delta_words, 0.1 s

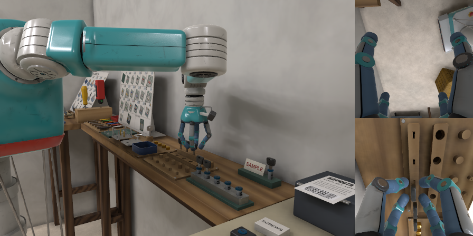R 53 245 885, 0 100 0, -97 0 24, 26, tips 0 -20 123, 20 0 123, 0 20 123, -20 0 123. L -712 58 1273, 0 100 0, 96 0 -26, 126, tips 0 73 123, 73 0 123, 0 -73 123, -73 0 123. Base. Camera 294, 0 18 98, 100 0 0

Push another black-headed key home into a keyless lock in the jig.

R down 2 away 1 tipaway 0 open 1t500500500i500500500m500500500r500500500 L right 0t500500500i500500499 B500500500
